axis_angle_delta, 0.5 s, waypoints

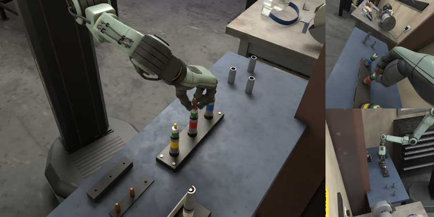R 613 104 153, 2 6 -100, 13 99 7, 7, tips 19 42 148, 31 67 149, 8 70 149, -13 52 68. Base. Camera 1077 -351 767, -57 43 -70, 60 80 0

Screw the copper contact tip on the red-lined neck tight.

position: 0.3 -0.1 -0.1; rotation: -0.01 -0.06 1.00 49.4; gripper: 0.7; thumb: 0.0 -0.1 0.1; index: -0.1 -0.1 0.0; middle: 0.1 0.1 0.1; ring: 0.0 -0.3 0.9
base: 0.0 0.0 0.0
